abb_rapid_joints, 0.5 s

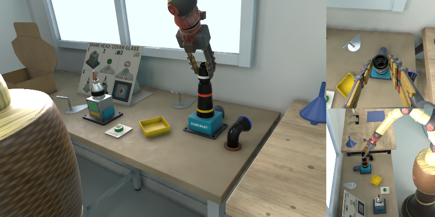R joints 36 22 30 97 81 16 72, 615 -334 244, 53 -5 -84, -9 -100 0, 44. Torso joints 410. Base. Camera -232 -583 515, 81 40 -43, 41 -91 -8
MoveAbsJ [36.5,22.1,29.9,96.6,81.0,16.5,72.4], vmax, fine, tool0;
g_MoveTo 44.2;
Set_torso [409.8];
Set_base [0.0,0.0,0.0];

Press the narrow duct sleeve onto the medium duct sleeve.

MoveAbsJ [36.4,22.3,34.4,93.2,85.6,16.2,67.7], vmax, fine, tool0;
g_MoveTo 28.0;
Set_base [-0.1,-0.2,0.0];
